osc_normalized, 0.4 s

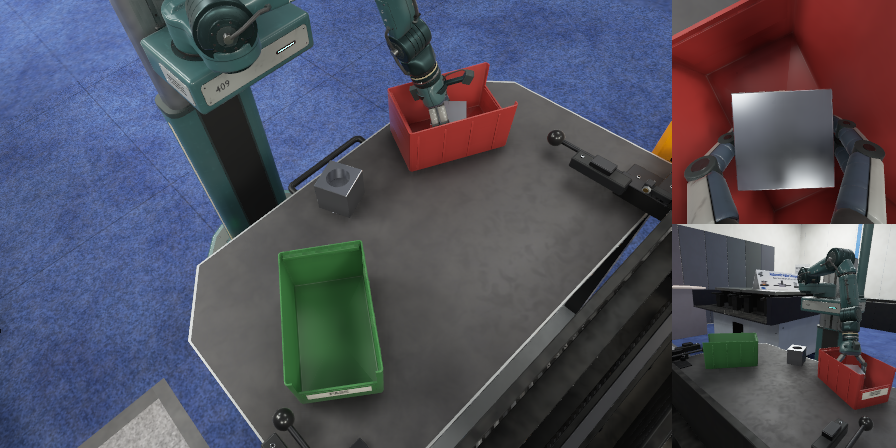R 395 340 56, 30 25 -92, 64 -77 1, 77, tips 0 -47 122, 10 45 123, -10 45 123. Camera 887 -308 836, -49 30 -82, 66 75 -11

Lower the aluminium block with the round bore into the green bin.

[0.000, -0.002, 0.011, 0.000, 0.000, 0.000, -0.67, 0.000, -0.010, 0.001, 0.000, 0.019, -0.001, 0.000, 0.011, 0.001]
